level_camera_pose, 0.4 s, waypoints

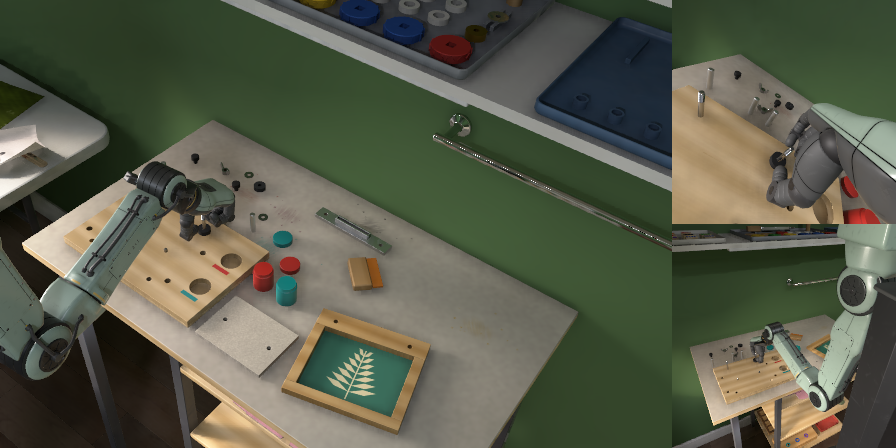R -219 1109 1138, -5 100 8, 60 -3 80, 22, tips 23 28 129, 22 86 130, 8 52 90, -13 49 79. Base. Camera 1148, 4 69 72, 100 -5 0
R445777535495600508560497580022t500500500i500500500m500500500r500500500 B500500500

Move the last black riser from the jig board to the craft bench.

R446782535495600508560496580022t500499500r500500499
